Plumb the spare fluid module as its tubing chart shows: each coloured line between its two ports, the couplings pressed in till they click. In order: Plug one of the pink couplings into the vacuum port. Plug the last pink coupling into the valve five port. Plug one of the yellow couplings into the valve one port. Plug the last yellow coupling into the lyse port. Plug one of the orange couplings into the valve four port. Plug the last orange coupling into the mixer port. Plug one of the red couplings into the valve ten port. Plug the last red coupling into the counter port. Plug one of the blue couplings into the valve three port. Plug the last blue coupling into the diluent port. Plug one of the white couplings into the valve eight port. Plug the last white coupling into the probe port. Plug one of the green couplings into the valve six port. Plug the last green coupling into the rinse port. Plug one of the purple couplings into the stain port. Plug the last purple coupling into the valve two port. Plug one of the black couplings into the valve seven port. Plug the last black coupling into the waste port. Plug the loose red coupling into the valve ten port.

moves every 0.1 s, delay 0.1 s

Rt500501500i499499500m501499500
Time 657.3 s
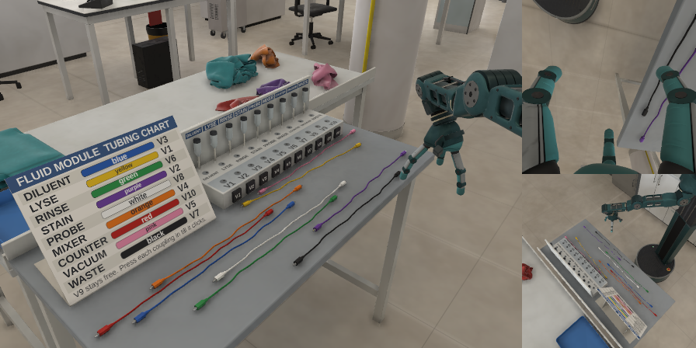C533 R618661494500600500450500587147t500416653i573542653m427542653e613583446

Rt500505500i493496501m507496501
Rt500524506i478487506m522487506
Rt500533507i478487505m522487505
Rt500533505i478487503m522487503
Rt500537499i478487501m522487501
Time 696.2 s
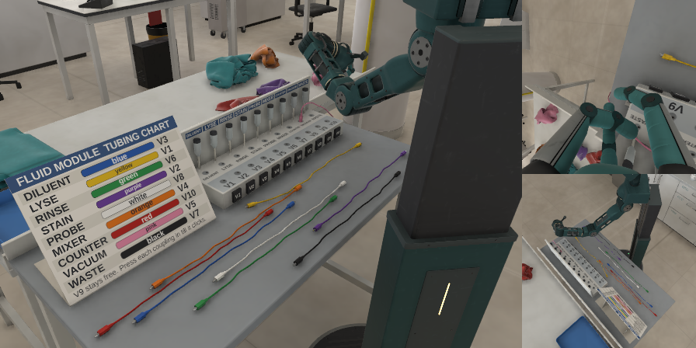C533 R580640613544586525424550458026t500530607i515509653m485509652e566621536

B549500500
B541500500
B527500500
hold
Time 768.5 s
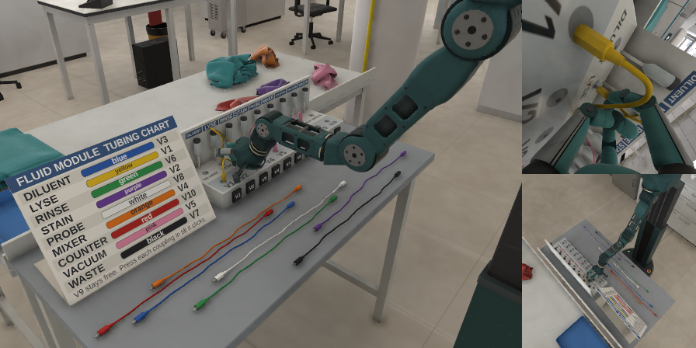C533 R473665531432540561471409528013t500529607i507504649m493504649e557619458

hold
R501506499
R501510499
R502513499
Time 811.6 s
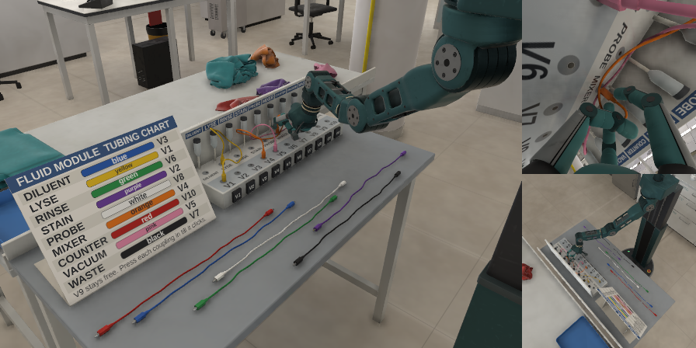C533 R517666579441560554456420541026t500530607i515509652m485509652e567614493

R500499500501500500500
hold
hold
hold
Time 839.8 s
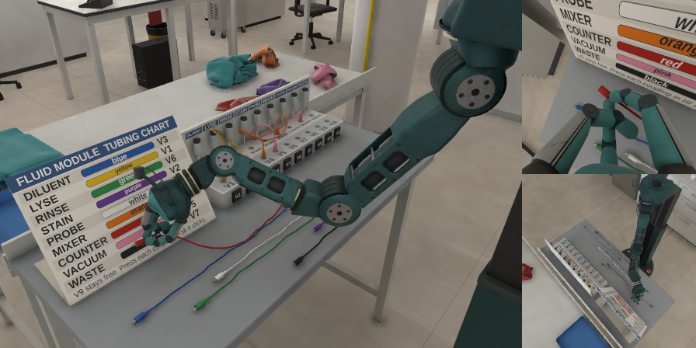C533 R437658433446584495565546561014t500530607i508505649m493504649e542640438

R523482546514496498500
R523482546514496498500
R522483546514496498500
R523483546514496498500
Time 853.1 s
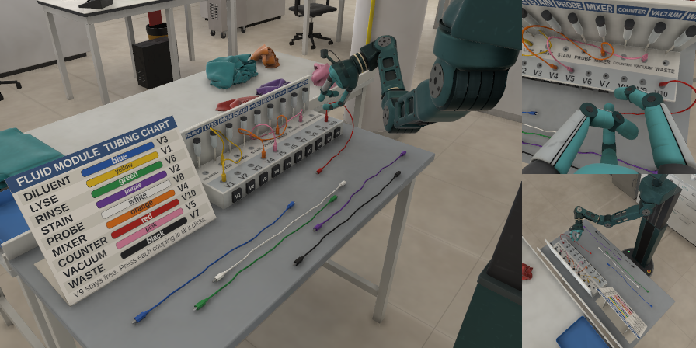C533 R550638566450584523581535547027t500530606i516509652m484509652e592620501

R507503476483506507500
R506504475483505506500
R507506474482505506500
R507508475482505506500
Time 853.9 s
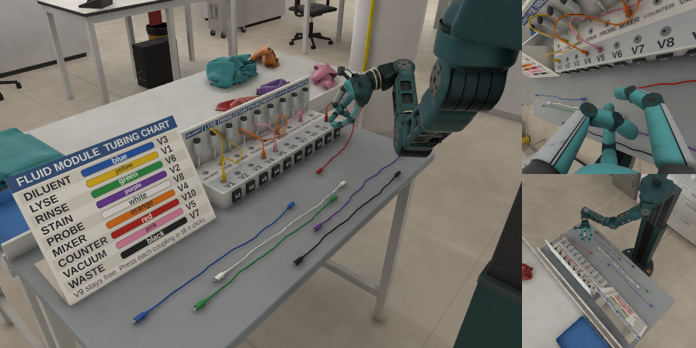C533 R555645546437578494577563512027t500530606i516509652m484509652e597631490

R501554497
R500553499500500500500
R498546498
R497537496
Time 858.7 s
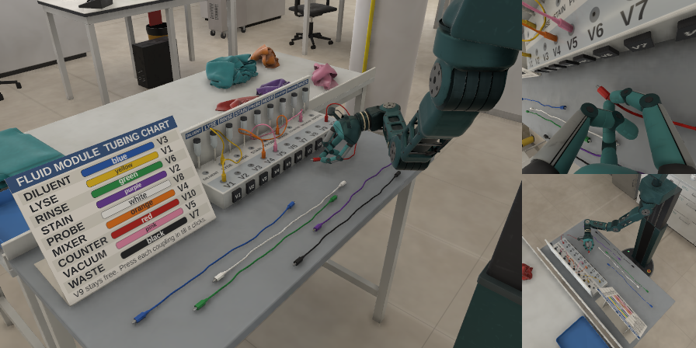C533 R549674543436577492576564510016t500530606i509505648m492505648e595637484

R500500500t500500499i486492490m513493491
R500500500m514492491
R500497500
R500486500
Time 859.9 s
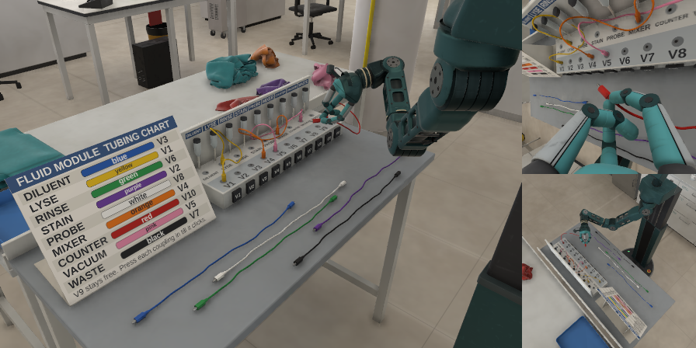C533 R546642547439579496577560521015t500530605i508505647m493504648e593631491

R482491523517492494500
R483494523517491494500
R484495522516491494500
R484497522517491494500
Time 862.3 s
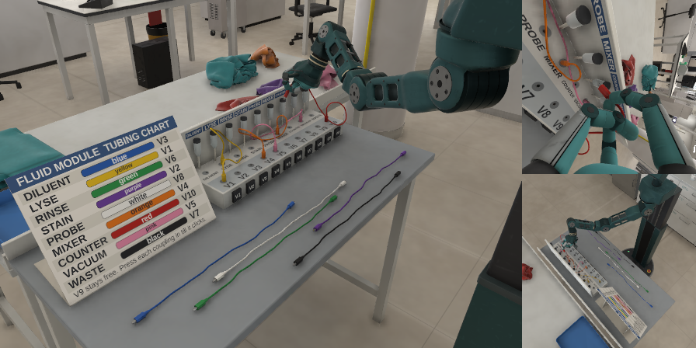C533 R525636587456567559512439578014t500530605i508505647m493504648e570605506

R503502501513488491500
R504502499513488491500
R504503498512488491500
R505505497512488491500
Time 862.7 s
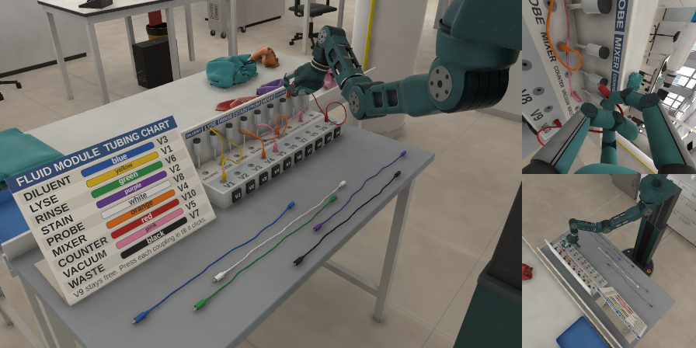C533 R527636587453561563490425566014t500530605i508505647m494504647e570610503

R505507497512488491500
R505512498511490492500
R503518499509492493500
R500532501505494495500
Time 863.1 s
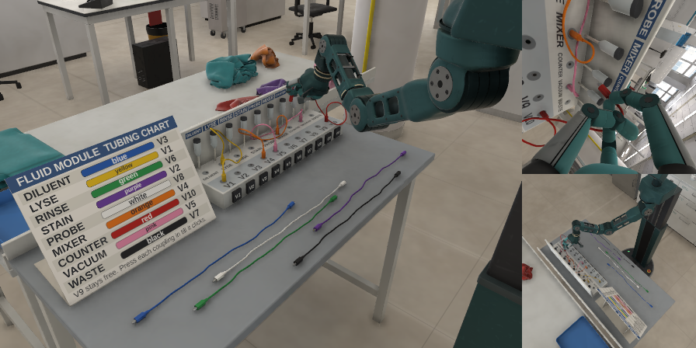C533 R529640586450557565471418550014t500530605i508505647m494504647e570617499

R498543502503497498500
R498541503
R499531503
R500519503
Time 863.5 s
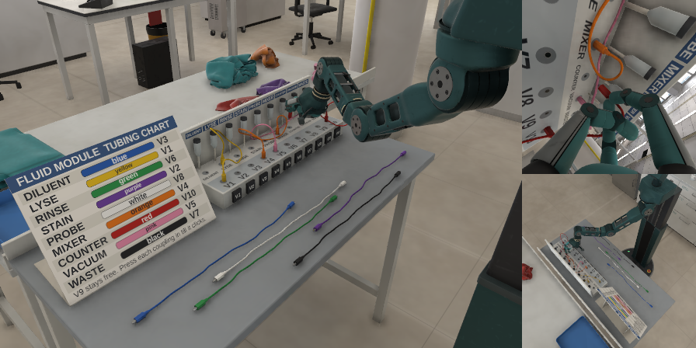C533 R528656587449556565467417545014t500530605i508505647m494504647e571622496

R500513502
R500506501500500499500
hold
hold
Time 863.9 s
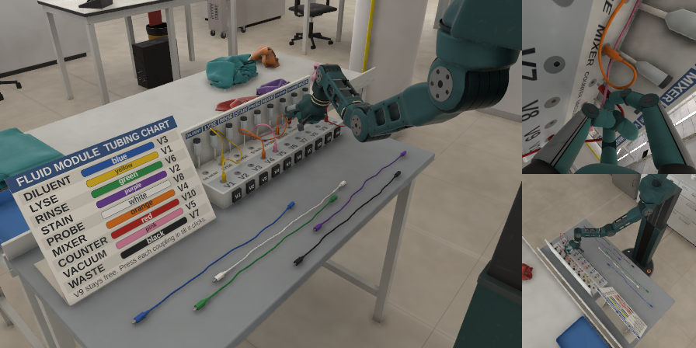C533 R528661588449556565466417545014t500530605i508505647m494504647e571622496

R500501500502500495500
R500503501505500491500
R499505502504500493500
R499505503
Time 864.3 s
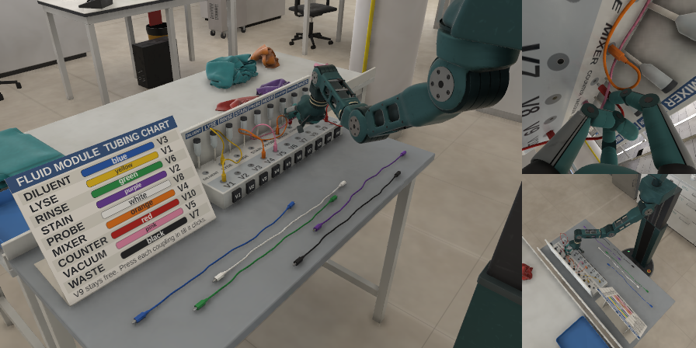C533 R528662588454557568460418541014t500530605i508505647m494504647e569623495

R500505505
R500505506
R500505506
R499504505
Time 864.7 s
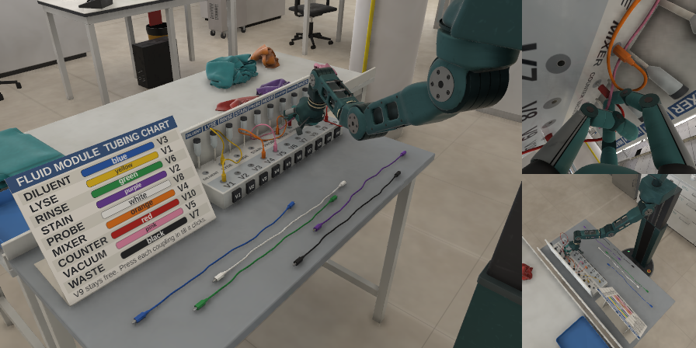C533 R528664591454557568459419541014t500530605i508505647m494504647e568621496

R500504502
R500505499
hold
hold
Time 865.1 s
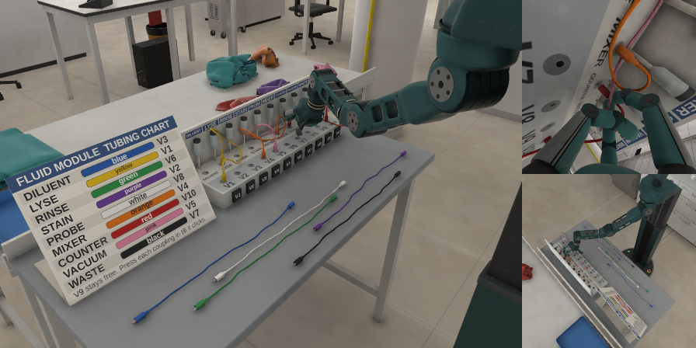C533 R528665591454557568459418541014t500530605i508505647m494504647e568620497

hold
R500506499
R501510499
R501513498
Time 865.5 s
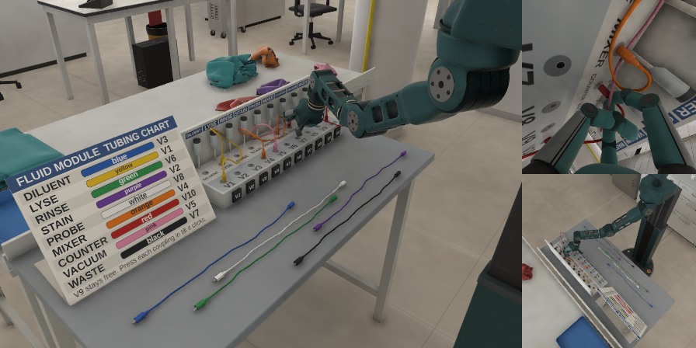C533 R528665591454557568459418541014t500530605i508505647m494504647e568620497

R502515498t500500501
R501515498
Rt500500499
R500508499
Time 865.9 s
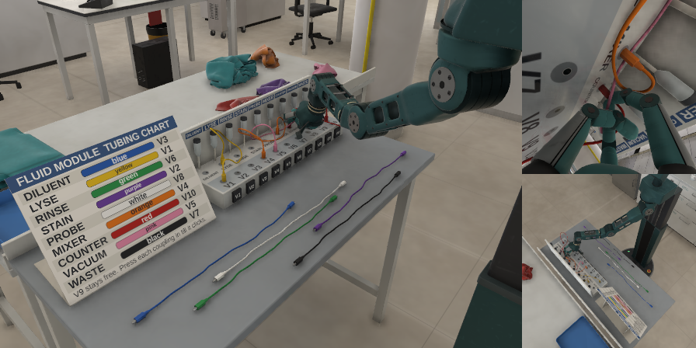C533 R528667591454556569460417540014t500530606i509505647m494504648e569621496

R500505499
hold
hold
R501505499
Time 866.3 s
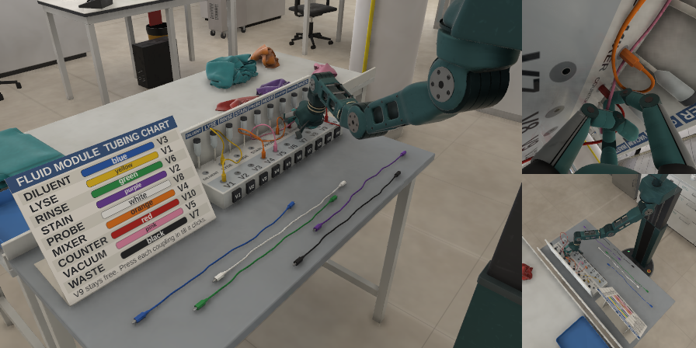C533 R528667591454556568460418540014t500530604i508505647m494504648e568621496

hold
R500504499
R500501500
R500497500
R500497500
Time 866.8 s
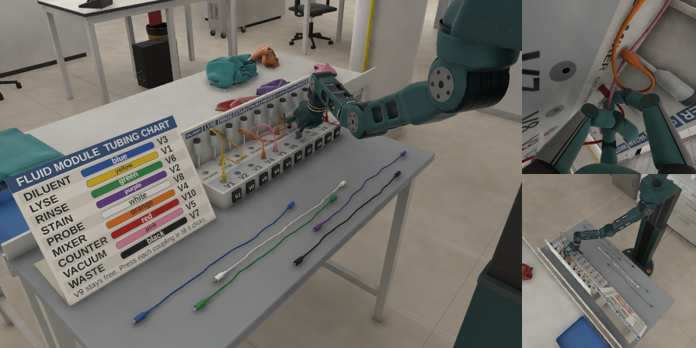C533 R528667591454557568459418541014t500529605i508505647m494504648e568620497

R500497500
hold
hold
Rt500500501i510506500m490506500
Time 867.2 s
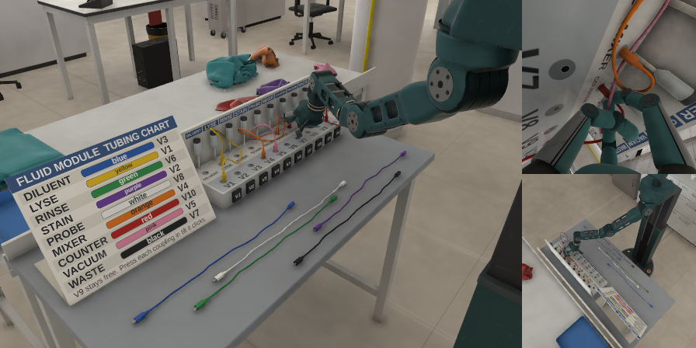C533 R528667591454558568459419542014t500530604i508505647m494504648e568620497

Ri509505498m491505499
Rt500500502m491505499
Ri509505503m491505503
Ri501501505m496502505
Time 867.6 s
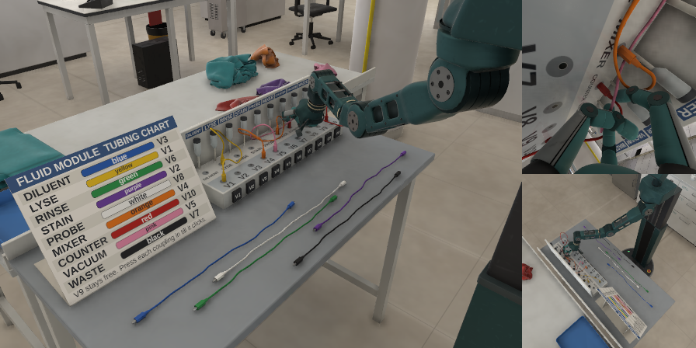C533 R528666591454557568459419541026t500530606i516509645m486508646e568620497

Ri497498503m500500504
Rt500500499i496497503m502499503
Rt500499498i498499503
hold
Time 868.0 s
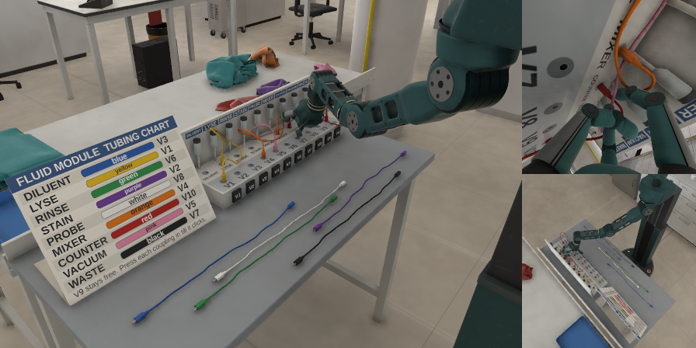C533 R528666591454557568459419541027t500530606i515509650m484509651e568620497

hold
R504494493m500500501
R510487486t500501501
R515478478
R517469475t500501502
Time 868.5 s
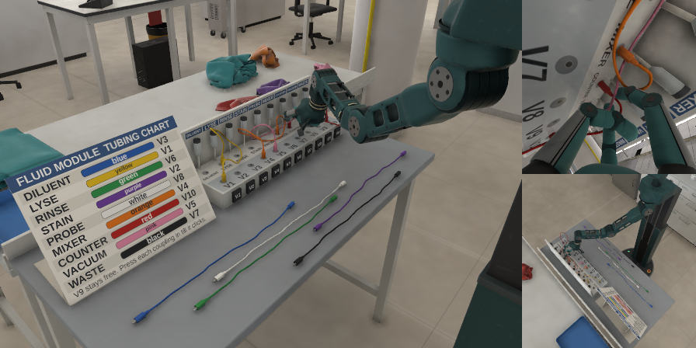C533 R530663588454558568459419541026t500529605i515509652m484509653e570624494

R515462478501500500500t500500501
R511457487502499501500
R504455501503499501500
R499459511504499502500
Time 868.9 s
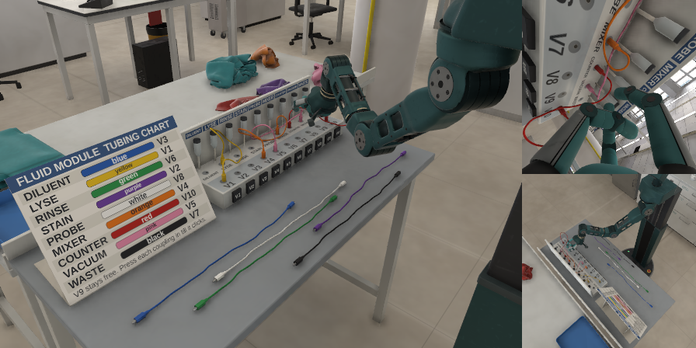C533 R536648580454556569459418540027t500530607i516509652m484509653e573629490

R499485505502500501500
R503514493498501499500
R504526486496501498500
R503522488497500499500
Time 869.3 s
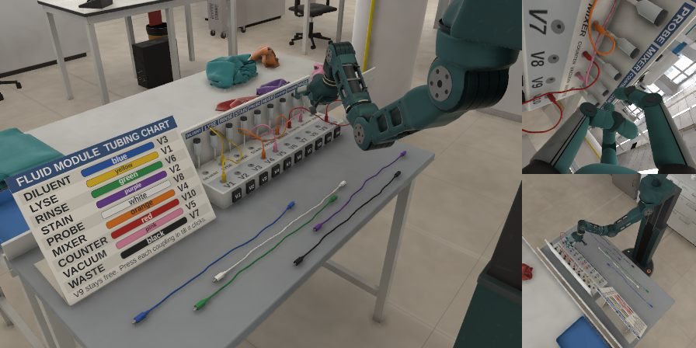C533 R537642581453555569460417539027t500529607i516509652m484509653e573628492

R502513493
R501505498
hold
hold
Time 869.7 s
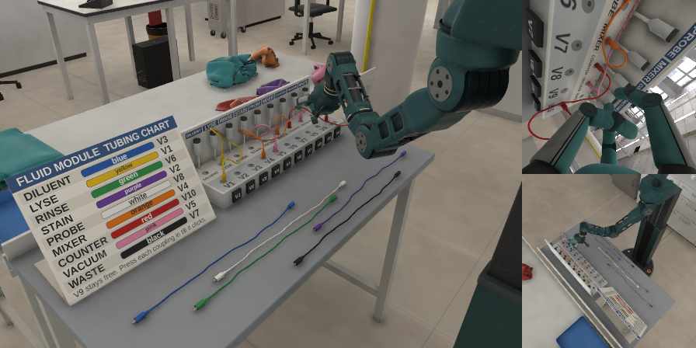C533 R538648577454557568459418541027t500529607i516509652m484509653e573631489

hold
R500495500e499494501
R500487500e499486501
R500479500e499479501
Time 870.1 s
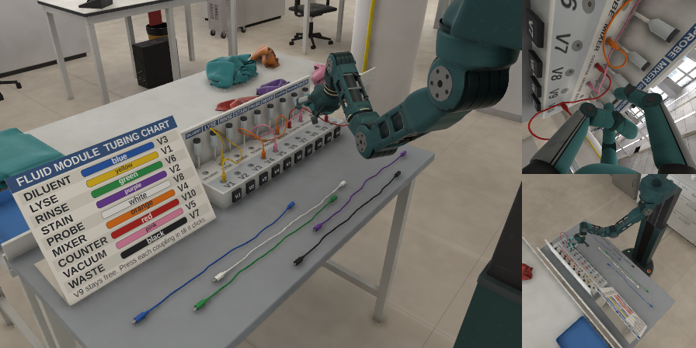C533 R538647577454557568459418541027t500529607i516509652m484509653e573630489

R500474499e499476502
R500472499e499476502
R500476500e499477502
R500479500e499478501
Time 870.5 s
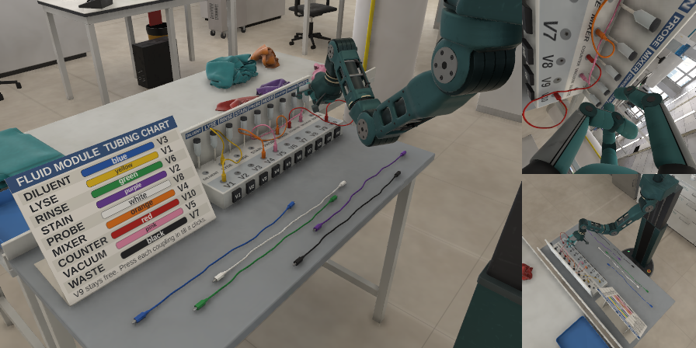C533 R538637577454557568459418541027t500530607i516509652m484509653e573621489

R500480500e500479500
R500484500e500480499
R500492500e500487499
hold
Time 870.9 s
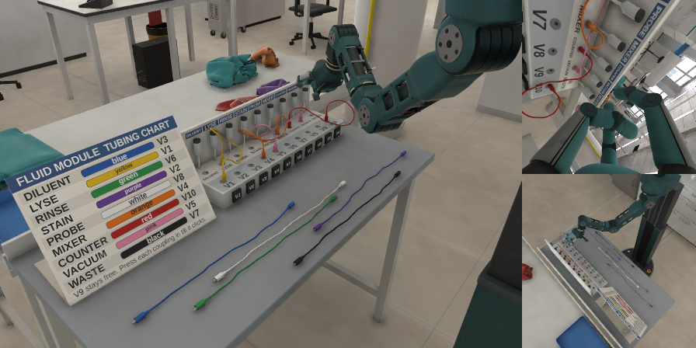C533 R538628577454557568459418541027t500529607i516509652m484509653e573612489

hold
hold
hold
R501502493502497495500
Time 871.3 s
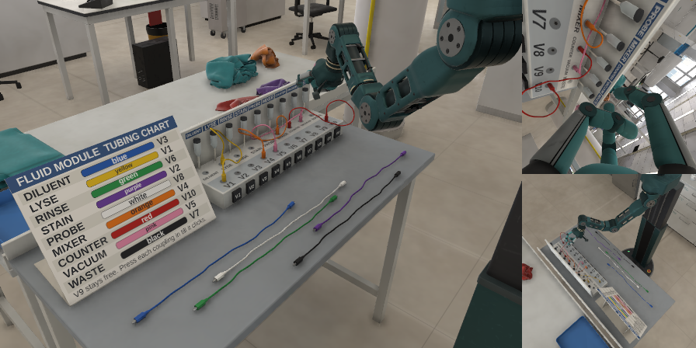C533 R538628577454557568459418541027t500529607i516509652m484509653e573611489

R502506486504493491500
R503508481506491488500
R503509479507490487500
R503508477506489486500
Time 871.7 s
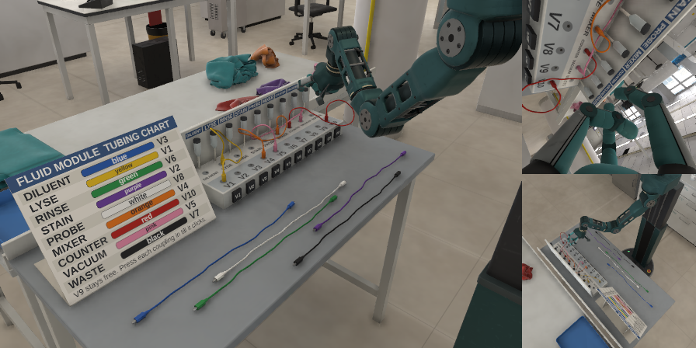C533 R538630572455559567447422533027t500529607i516509652m484509653e573615485

R503508476506489485500
R503507476506490485500
R503506475506490486500
R503504474505490486500
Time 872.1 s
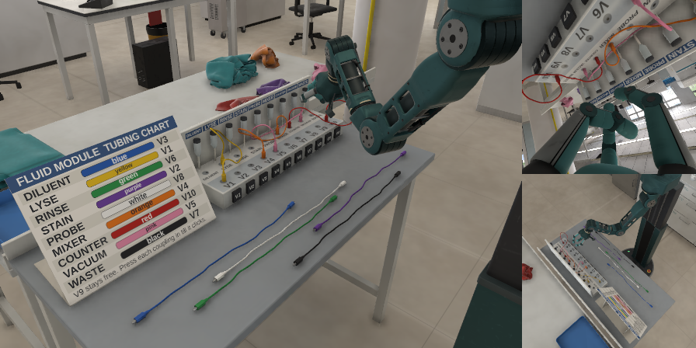C533 R540634562457562566428433516027t500529607i516509652m484509653e573621475

R504504473504490485500
R503504472504490484500
R502504471504490484500
R501504471503490485500
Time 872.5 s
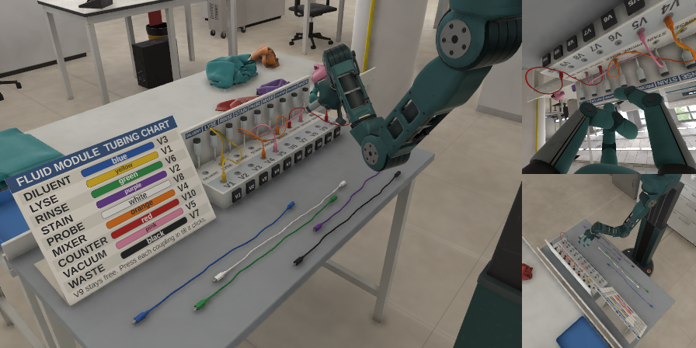C533 R541636551461567564414450500027t500529607i516509652m484509653e573626466

R500504470502490485500
R500504470502490484500
R499505470502490484500
R498506470502491484500
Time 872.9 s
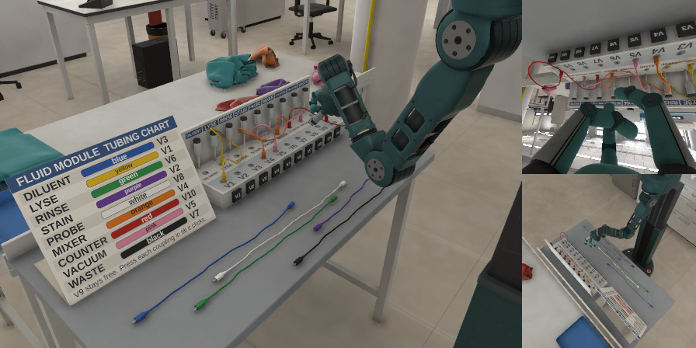C533 R542637538468572561405471485027t500529607i516509652m484509653e573630456

R497508470501491484500
R495510471500490484500
R493512473500490484500
R491513474501490484500
